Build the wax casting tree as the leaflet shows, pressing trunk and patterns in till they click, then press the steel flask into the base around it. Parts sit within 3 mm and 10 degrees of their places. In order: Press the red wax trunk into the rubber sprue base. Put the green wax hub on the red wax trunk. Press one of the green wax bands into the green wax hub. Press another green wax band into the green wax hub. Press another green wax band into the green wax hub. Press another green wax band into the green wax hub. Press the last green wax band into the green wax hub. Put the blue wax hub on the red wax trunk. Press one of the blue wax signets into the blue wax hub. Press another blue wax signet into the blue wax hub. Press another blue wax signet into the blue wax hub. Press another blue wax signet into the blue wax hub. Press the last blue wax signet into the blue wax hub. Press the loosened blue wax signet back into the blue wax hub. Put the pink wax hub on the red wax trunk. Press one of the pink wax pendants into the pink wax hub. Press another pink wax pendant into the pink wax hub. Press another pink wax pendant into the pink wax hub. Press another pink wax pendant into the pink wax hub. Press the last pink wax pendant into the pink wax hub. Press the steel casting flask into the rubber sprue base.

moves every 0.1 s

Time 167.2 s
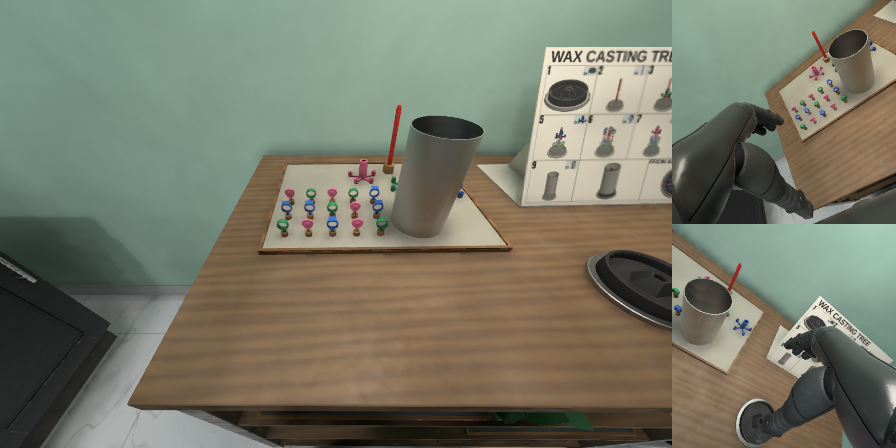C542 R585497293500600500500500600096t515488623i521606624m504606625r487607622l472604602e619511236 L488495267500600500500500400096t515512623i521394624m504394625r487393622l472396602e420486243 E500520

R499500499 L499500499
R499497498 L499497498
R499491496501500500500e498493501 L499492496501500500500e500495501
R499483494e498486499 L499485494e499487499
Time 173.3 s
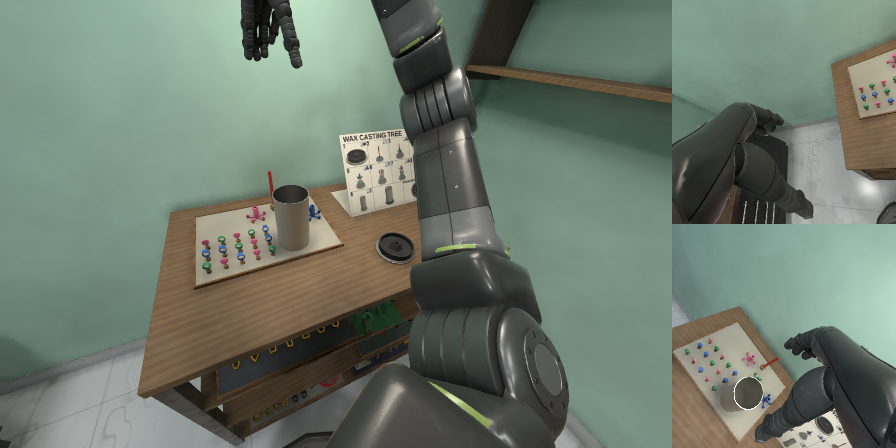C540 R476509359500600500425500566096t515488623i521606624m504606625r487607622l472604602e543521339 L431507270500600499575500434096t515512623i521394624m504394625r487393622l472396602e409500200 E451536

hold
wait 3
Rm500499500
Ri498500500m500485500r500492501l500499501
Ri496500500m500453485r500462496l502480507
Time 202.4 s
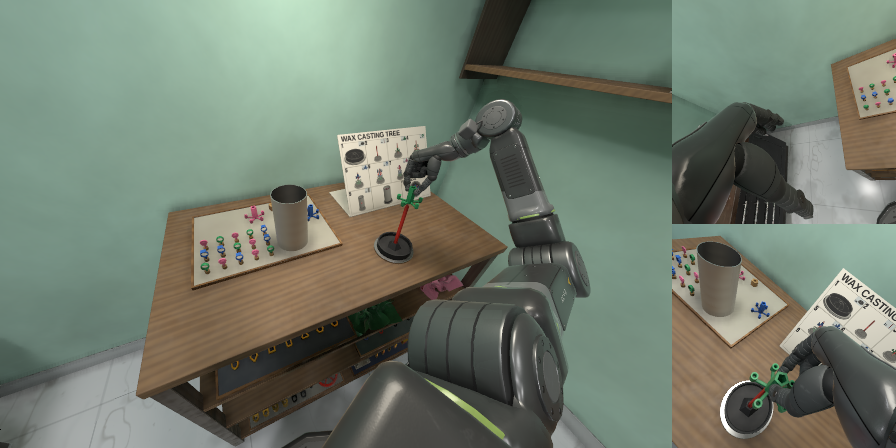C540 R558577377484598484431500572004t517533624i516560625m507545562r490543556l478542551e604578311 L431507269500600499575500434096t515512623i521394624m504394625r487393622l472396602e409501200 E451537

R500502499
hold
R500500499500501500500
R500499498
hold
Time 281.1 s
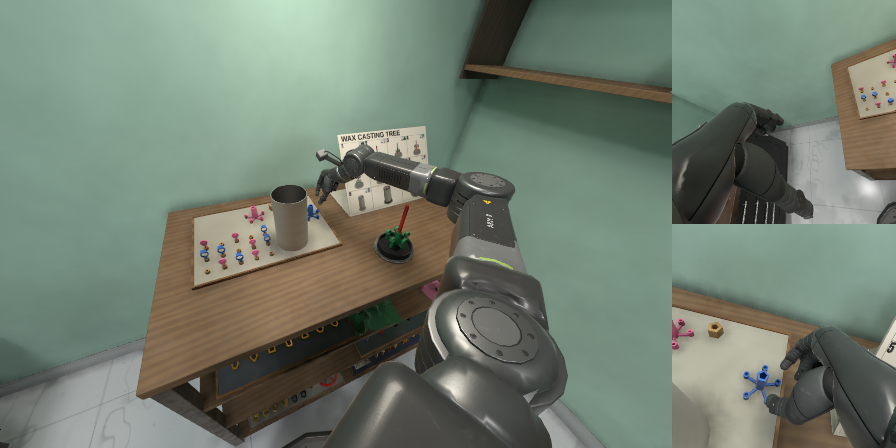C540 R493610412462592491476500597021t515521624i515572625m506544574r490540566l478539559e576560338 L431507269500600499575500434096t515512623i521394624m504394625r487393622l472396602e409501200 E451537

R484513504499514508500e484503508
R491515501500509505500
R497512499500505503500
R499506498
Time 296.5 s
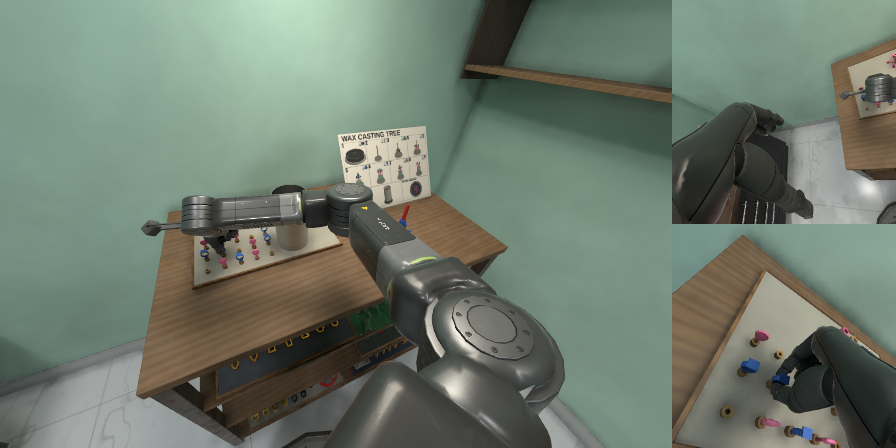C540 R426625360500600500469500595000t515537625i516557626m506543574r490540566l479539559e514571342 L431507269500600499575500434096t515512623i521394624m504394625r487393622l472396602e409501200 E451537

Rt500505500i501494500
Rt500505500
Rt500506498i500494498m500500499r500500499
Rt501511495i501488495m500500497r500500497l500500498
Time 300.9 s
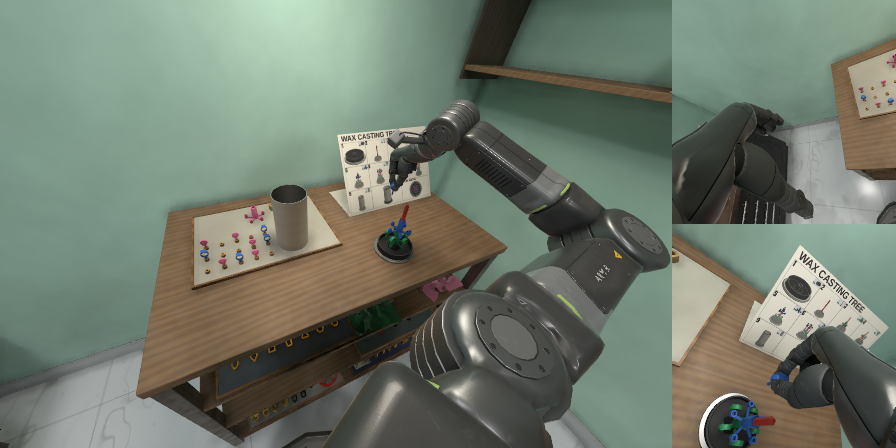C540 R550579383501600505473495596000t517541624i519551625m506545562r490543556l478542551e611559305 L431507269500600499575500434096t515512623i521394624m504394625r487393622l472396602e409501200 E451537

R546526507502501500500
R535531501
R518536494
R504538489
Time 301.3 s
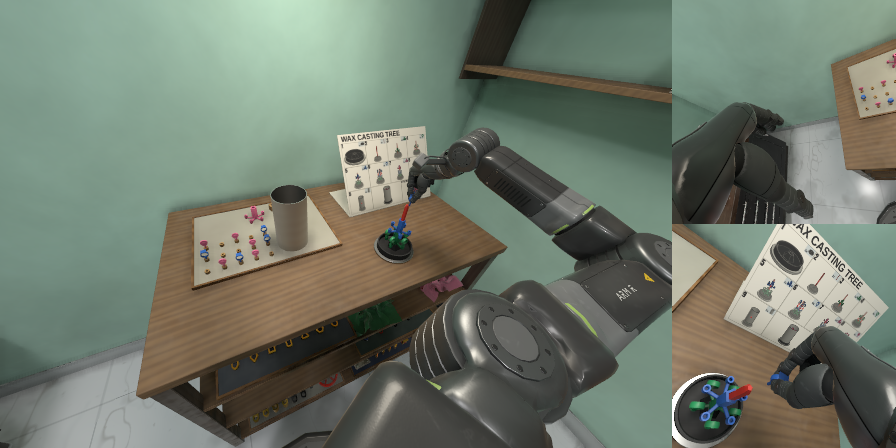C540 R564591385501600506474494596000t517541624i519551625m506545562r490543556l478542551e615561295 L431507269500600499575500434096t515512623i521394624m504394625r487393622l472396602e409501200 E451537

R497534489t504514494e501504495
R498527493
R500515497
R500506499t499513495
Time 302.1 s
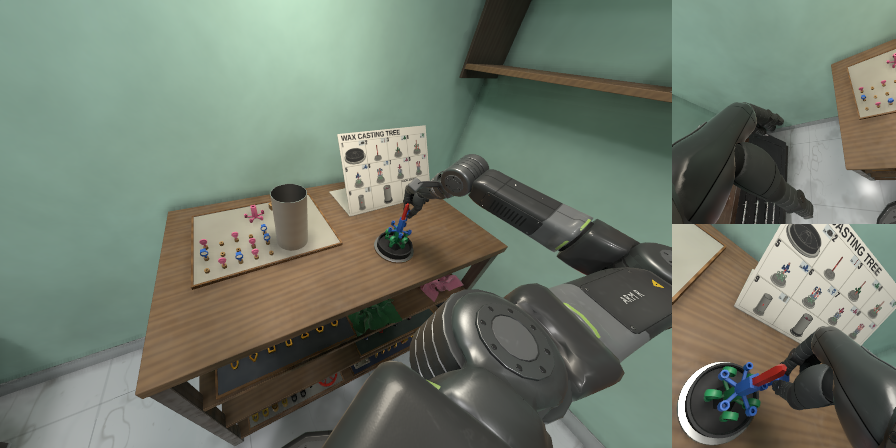C540 R564601383501600507474494596000t515542624i519551625m506545562r490543556l478542551e617562291 L431507269500600499575500434096t515512623i521394624m504394625r487393622l472396602e409501200 E451537

R500502498499496500500
R500504498499496500500t501513495
R500507498
R499509498
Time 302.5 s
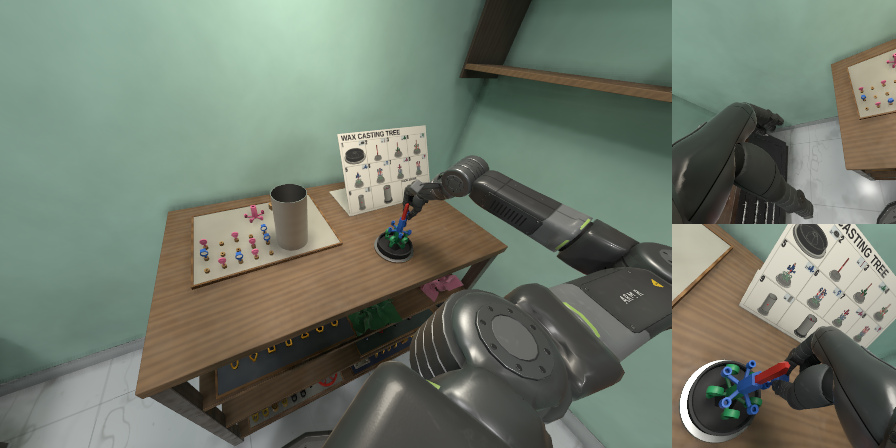C540 R563603382501600506470495595000t516542624i519551625m506545562r490543556l478542551e617562291 L431507269500600499575500434096t515512623i521394624m504394625r487393622l472396602e409501200 E451537

R500510499t503514495
R500507499
Rt501513495
R500500499
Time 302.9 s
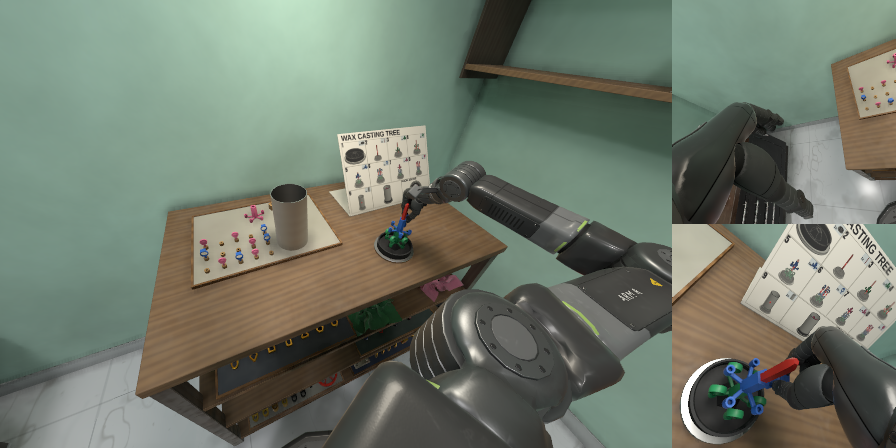C540 R563605383501600506470495595000t515542624i519551625m506545562r490543556l478542551e617562291 L431507269500600499575500434096t515512623i521394624m504394625r487393622l472396602e409501200 E451537

R500498499
R500497499
R500497498t503513495
hold
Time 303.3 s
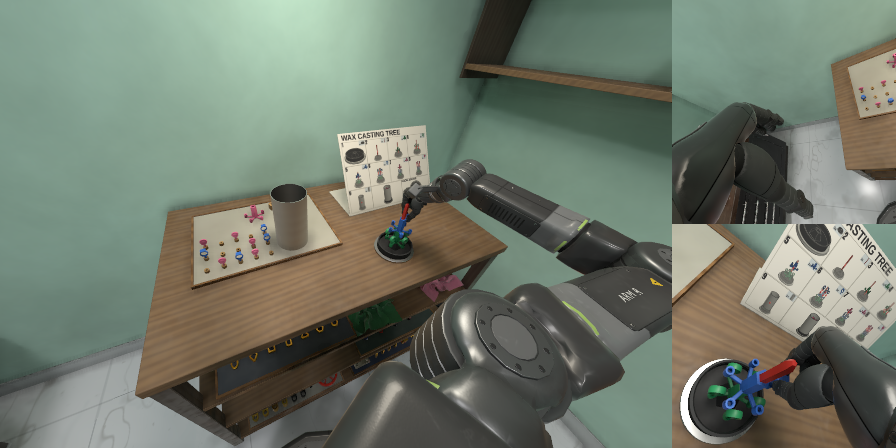C540 R563605383501600506470495595000t515542624i519551625m506545562r490543556l478542551e617562291 L431507269500600499575499434096t515512623i521394624m504394625r487393622l472396602e409501200 E451537

hold
Rt503514495
Rt502510496i499490496
Rt501503499i500497499
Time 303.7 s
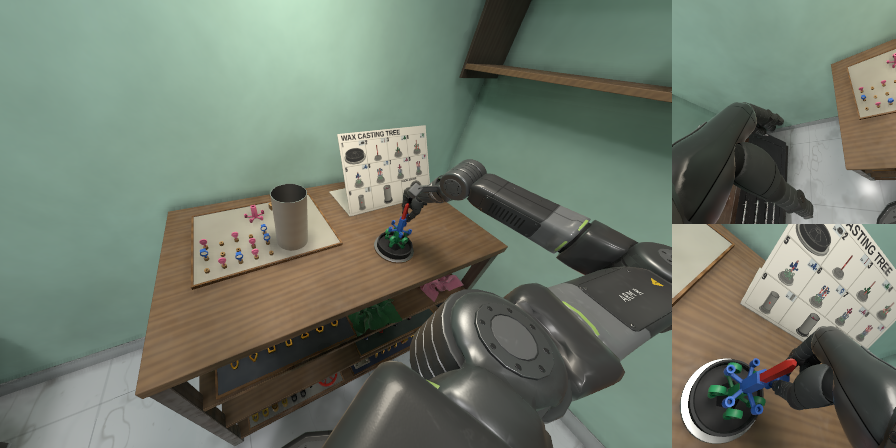C540 R563605382501600506470495595000t515541624i518551625m506545562r490543556l478542551e617562291 L431507269500600499575500434096t515512623i521394624m504394625r487393622l472396602e409501200 E451537

Rt500499500i501500500
Ri501501500
Rt500499500i500502500
Rt500498500i500502500
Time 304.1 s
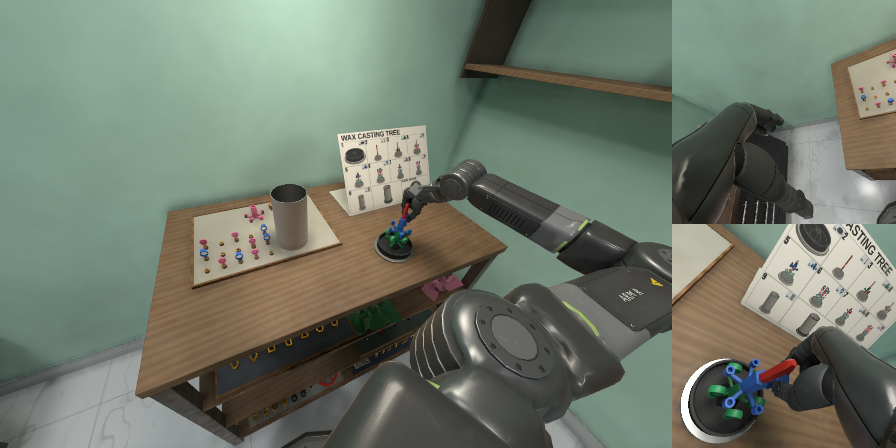C540 R563605382501600506470495595000t515539624i519553625m506545562r490543556l478542551e617562291 L431507269500600499575500434096t515512623i521394624m504394625r487393622l472396602e409501200 E451537

Rt500493500i499508500m500499504r500500503l500499503
Rt500492500i498509500m500499506r500499504
Ri497507500m500500506r500497504l501498506
Rm500500506r500498505l500499504
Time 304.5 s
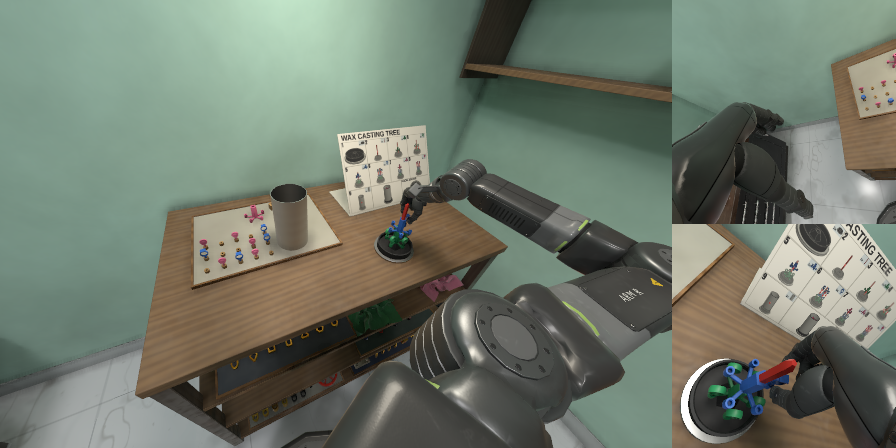C540 R563605382501600506470495595006t515532624i517562625m506544568r490541560l478540554e617562291 L431507269500600499575500434096t515512623i521394624m504394625r487393622l472396602e409501200 E451537

R500498499i499501500m500500502r500499505l500500503
R500491499500499500500i499501500m500500502l500500502
R501483499500498499500t500497500i499503500m500500502
R503476499501496498500i499503500r500500502e499500505
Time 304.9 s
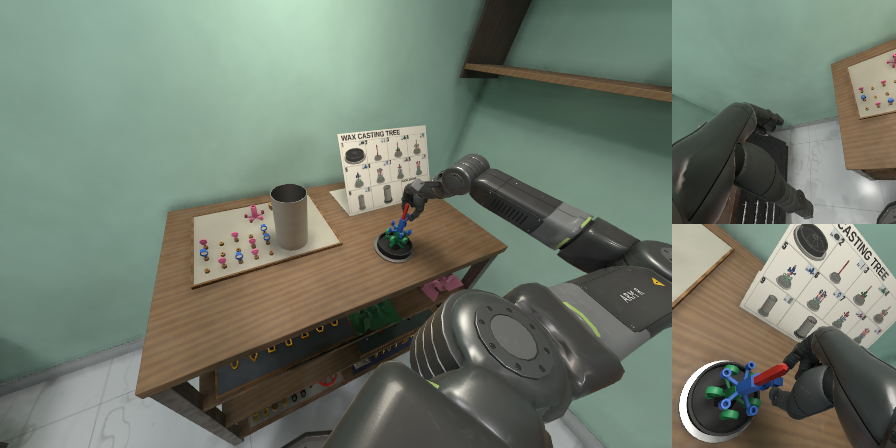C540 R563602383501600506469495595008t515530624i516564625m506544572r490540565l478540558e617561292 L431507269500600499575500434096t515512623i521394624m504394625r487393622l472396602e409501200 E451537

R505471498501492497500m500500502l501500501e498500506
R505463497502489496500m500500502e497499508
R502458494502486495500
R490461489503485495500
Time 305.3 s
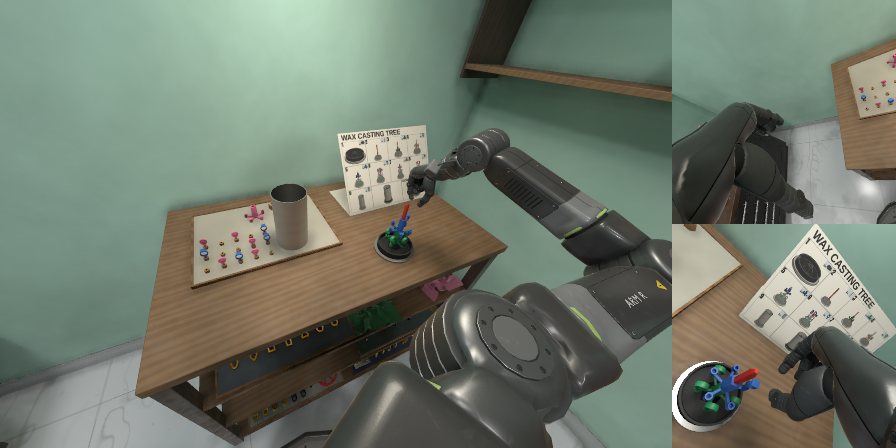C540 R565586382506599509454495589011t515528624i515566625m506544574r490540566l479540559e616561292 L431507269500600499575500434096t515512623i521394624m504394625r487393622l472396602e409501200 E451537

R476471483502484494500
R459483479503483494500l500499501
R449493477504482494500
R445502477504482494500e490498524
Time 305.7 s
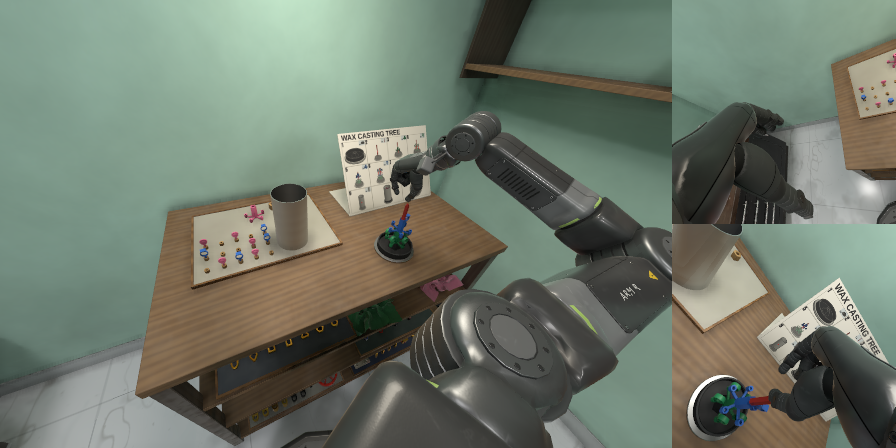C540 R549580374511598516434495575011t515528624i515566625m506544574r490540566l479539560e615559297 L431507269500600499575500434096t515512623i521394624m504394625r487393622l472396602e409501200 E451537

R444506478504481494500e487497528
R444509480505481495500e484498531
R443512480505481495500
R443512481506481496500
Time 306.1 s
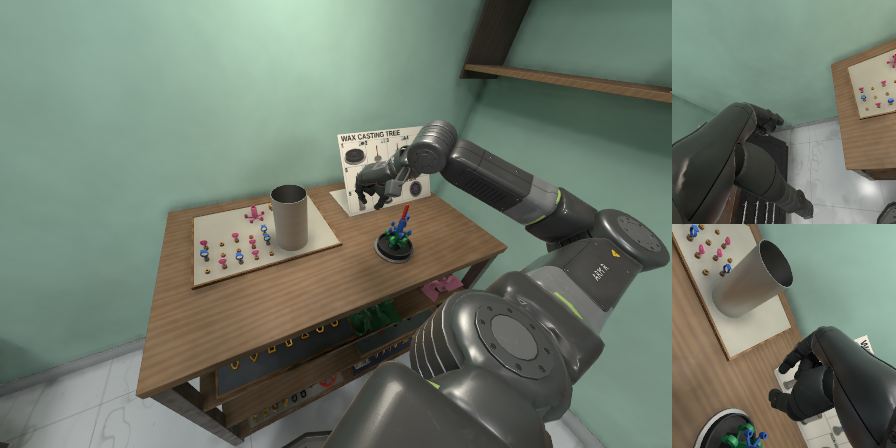C540 R527584368514596525417497556011t515528624i515566625m506544574r490540566l479539560e610559307 L431507269500600499575500434096t515512623i521394624m504394625r487393622l472396602e409501200 E451537

R444514482506481496500
R444515483507481496500
R445515484507481497500
R445517484507480498500
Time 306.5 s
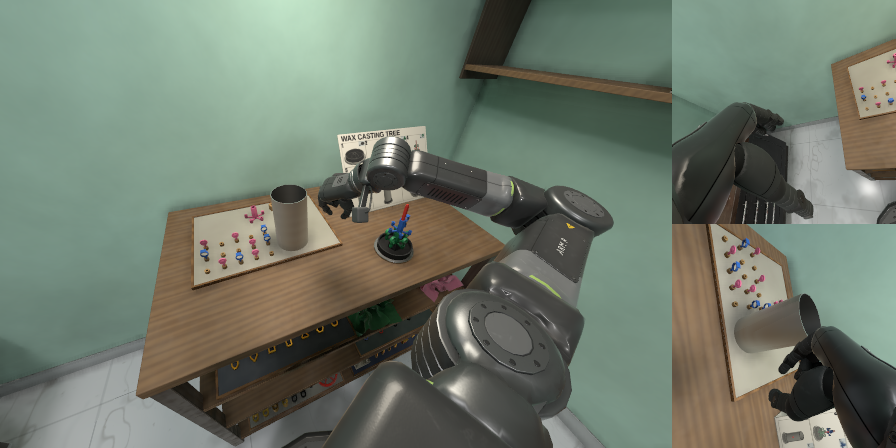C540 R505590362511592537405498533011t515528624i515566625m506544574r490540566l479539560e601557320 L431507269500600499575500434096t515512623i521394624m504394625r487393622l472396602e409501200 E451537

R445517485507481498500
R445517486507481498500
R445518487508481499500
R446519488508481499500
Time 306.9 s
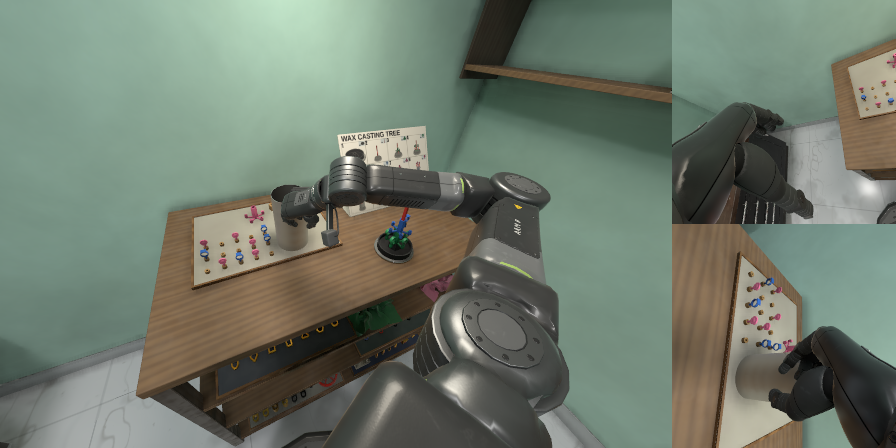C540 R483597358502588548400499507011t515528624i515566625m506544574r490540566l479539560e586557332 L431507269500600499575500434096t515512623i521394624m504394625r487393622l472396602e409501200 E451537

R447519489508481500500
R446519490508481500500e454507524
R446520491508481501500e454506521
R446520492508481501500e454508518
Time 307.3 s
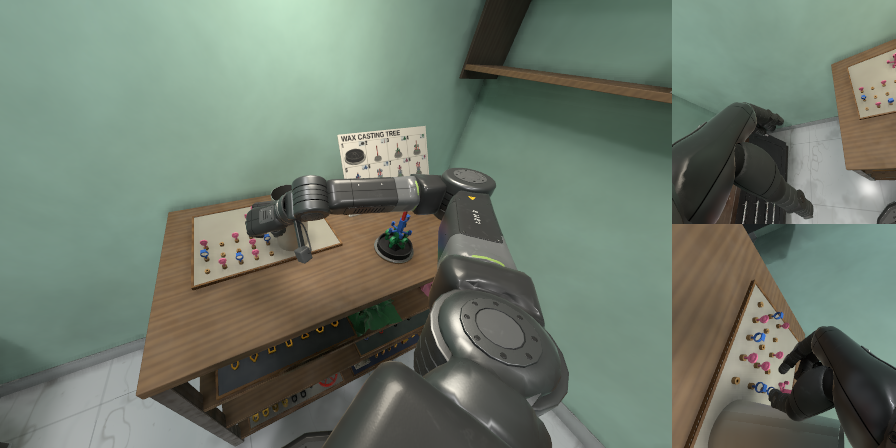C540 R461605355489583555402500481011t515528624i515566625m506544574r490540566l479539560e570559341 L431507269500600499575500434096t515512623i521394624m504394625r487393622l472396602e409501200 E451537

R448522493507481502500
R453521495507482502500
R461522497506485502500
R476520499504490502500
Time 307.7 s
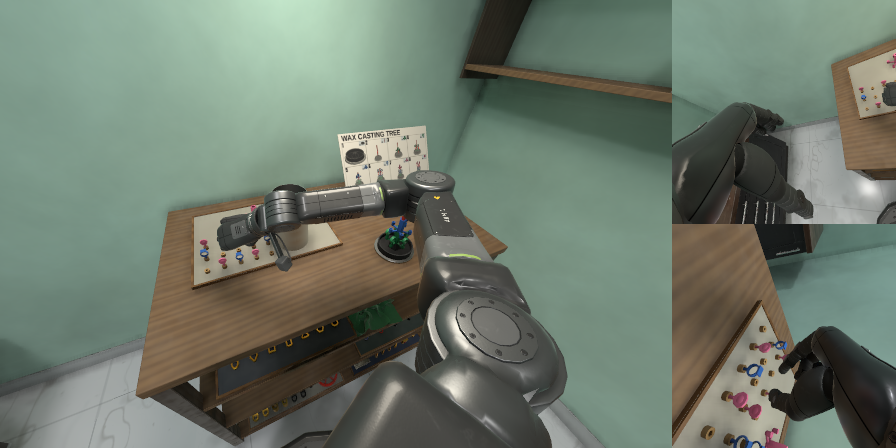C540 R444612353476578558408501461011t515528624i515566625m506544574r490540566l479539560e555564346 L431507269500600499575500434096t515512623i521394624m504394625r487393622l472396602e409501200 E451537

R489517499502495502500
R498510499501498501500
R500504499
hold
hold
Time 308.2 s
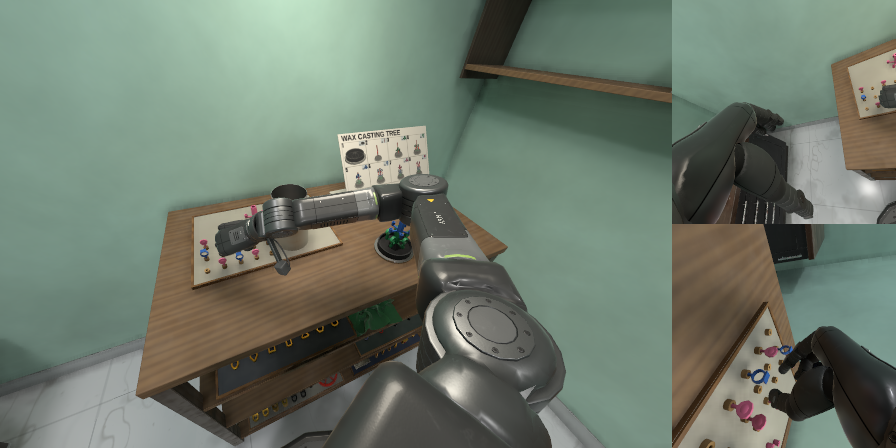C540 R441617353473577558410500457011t515528624i515566625m506544574r490540566l479539560e553566346 L431507269500600499575500434096t515512623i521394624m504394625r487393622l472396602e409501200 E451537

hold
R501505497500501500500
R500510496
R500513496500501500500
R500511498
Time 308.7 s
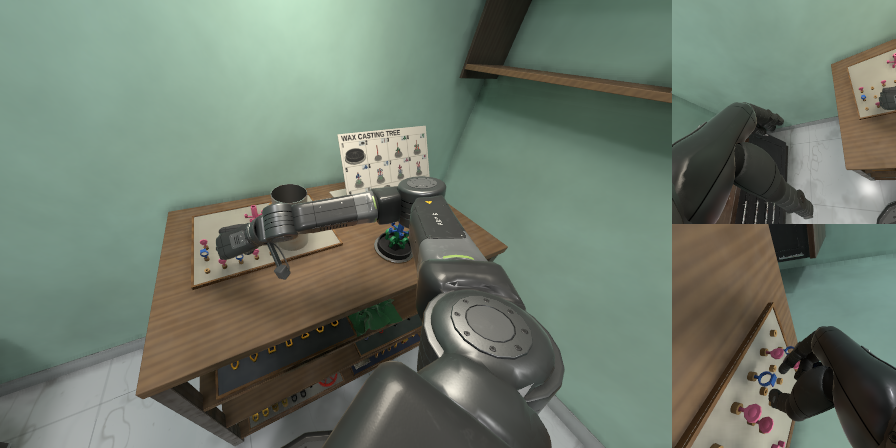C540 R441620353473577558409500458011t515528624i515566625m506544574r490540566l479539560e552568346 L431507269500600499575500434096t515512623i521394624m504394625r487393622l472396602e409501200 E451537

R501507498
R500503499
hold
Rt500502500i500497500
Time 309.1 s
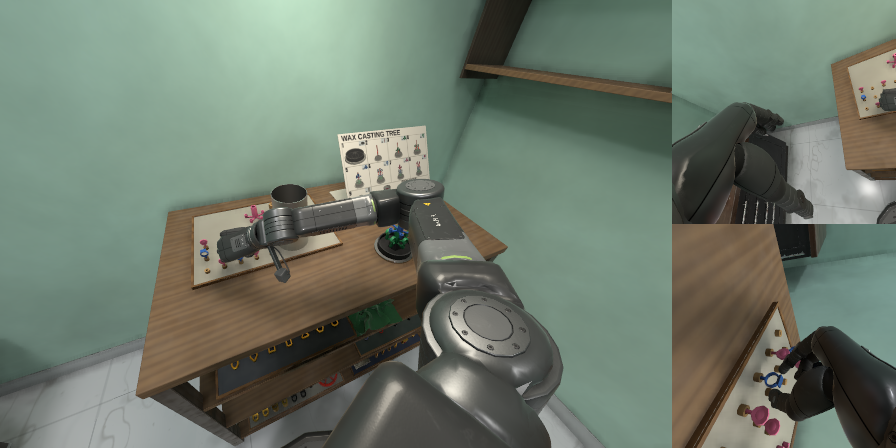C540 R441622353473577558409500458011t515528624i515566625m506544574r490540566l479539560e552569346 L431507269500600499575500434096t515512623i521394624m504394625r487393622l472396602e409501200 E451537

Rt500504500i500495500
Ri500495500
Rt500503500i501495500
Rt500503500i501495500
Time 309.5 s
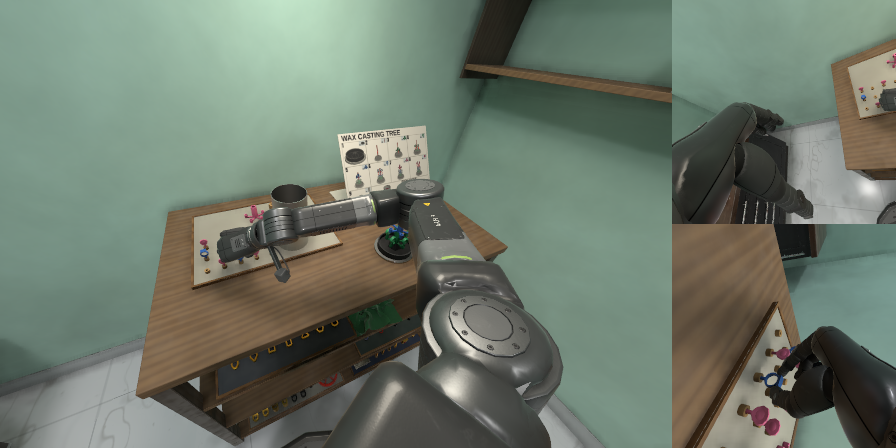C540 R441622353473577558409500458006t515532624i515561626m506544574r490540566l479539560e552569346 L431507269500600499575500434096t515512623i521394624m504394625r487393622l472396602e409501200 E451537

Rt500503500
Rt500502500i500497499
R501500498t501506498i501493497m500500498r500501498l500501498
R501499498t501509497i502490496m500500497r500500497l501500497
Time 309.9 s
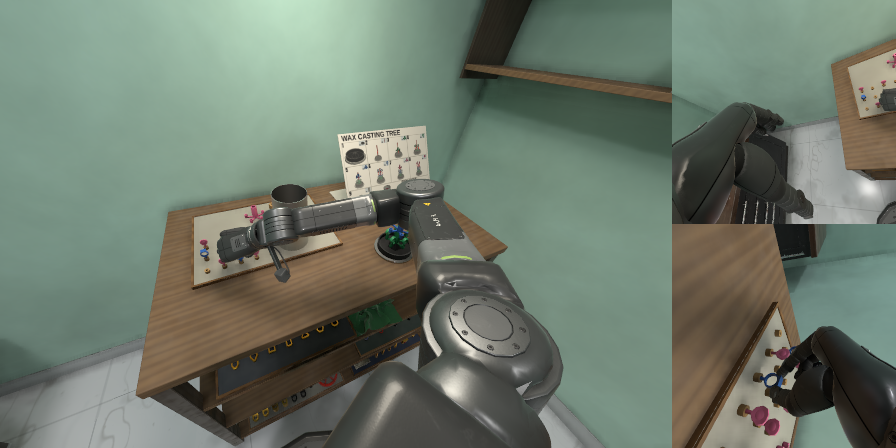C540 R441622353473577558409500458004t515533624i516558625m506544574r490540566l479539559e552569346 L431507269500600499575500434096t515512623i521394624m504394625r487393622l472396602e409501200 E451537

R501492498m500500497l501500497
R500484499t500510497i501490497m500500497r500500497l501500497
R500480499m500500497r500500497
R500482498t501510497m500500497l500500498
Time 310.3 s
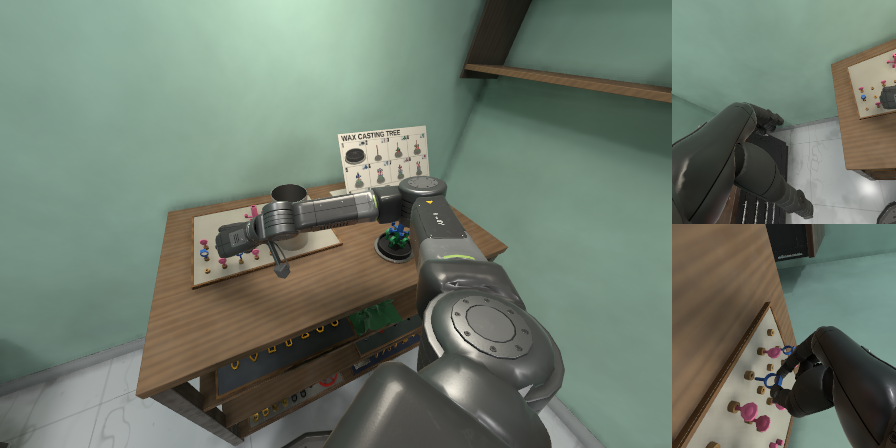C540 R441617353473577558409500458003t515533624i516558625m507544570r491540562l479539555e553567346 L431507269500600499575500434096t515512623i521394624m504394625r487393622l472396602e409501200 E451537

R500489498i502489496m500500497r499500497l500500498
R500495498m500500497l500500498
Rm500500497r500501497l500501498
Rt502511497m500500497l500501498
